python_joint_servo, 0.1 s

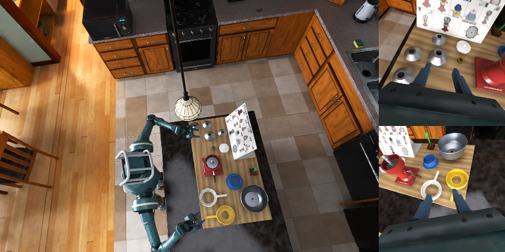R joints 11 65 23 127 -97 87 7, 422 -344 1219, 64 30 -70, 42 -91 -1, 49. L joints 22 63 -19 124 -138 71 40, 506 331 1100, 73 0 -68, -1 -100 -1, 52. Torso joints 509. Base. Camera 446 -385 2900, 0 41 -91, 99 -15 -7
right.servo_j([0.190, 1.128, 0.409, 2.214, -1.698, 1.525, 0.114])
right.gripper.move(0.049)
left.servo_j([0.389, 1.105, -0.333, 2.157, -2.409, 1.241, 0.700])
left.gripper.move(0.052)
torso.move(0.509)
base.move(0.000, 0.000, 0.000)

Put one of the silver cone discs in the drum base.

right.servo_j([0.190, 1.128, 0.408, 2.215, -1.699, 1.525, 0.115])
left.servo_j([0.129, 1.266, -0.188, 2.132, -2.404, 1.049, 0.772])
